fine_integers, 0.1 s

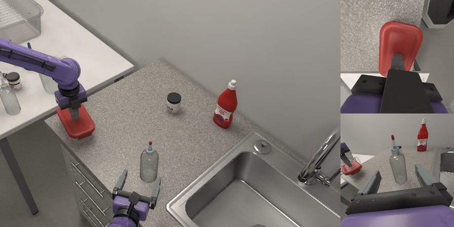R 537 -136 116, 84 53 -13, 53 -85 0, 94. L 549 242 76, 1 0 -100, -98 20 -1, 0. Camera 175 -523 975, 52 44 -73, 71 -70 8
53731,-13563,11574,-20423,-5942,-17862,9398,54895,24164,7585,-19806,24327,-68,0

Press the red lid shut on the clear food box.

53857,-13552,11490,-20435,-5937,-17847,9400,54902,24165,6177,-19811,24353,-37,0
